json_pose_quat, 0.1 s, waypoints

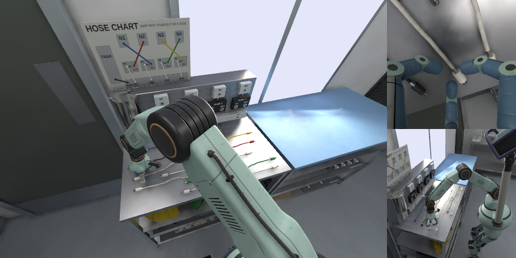R 455 338 24, -2 10 -99, -56 82 9, 28, tips 0 -22 133, 19 11 133, -19 11 132. Base. Head -15 45. Camera 50 188 696, 68 -18 -71, -26 -97 0
{"arm": {"position": [0.455, 0.338, 0.024], "rotation": [0.006, -0.295, 0.954, 0.051], "gripper": 0.028, "thumb": [0.000, -0.022, 0.133], "index": [0.019, 0.011, 0.133], "middle": [-0.019, 0.011, 0.132]}, "base": [0.000, 0.000, 0.000], "head": [-0.262, 0.784]}

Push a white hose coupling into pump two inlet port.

{"arm": {"position": [0.458, 0.334, 0.000], "rotation": [0.006, -0.290, 0.956, 0.052], "gripper": 0.029, "thumb": [0.000, -0.023, 0.132], "index": [0.019, 0.011, 0.132]}, "head": [-0.264, 0.784]}
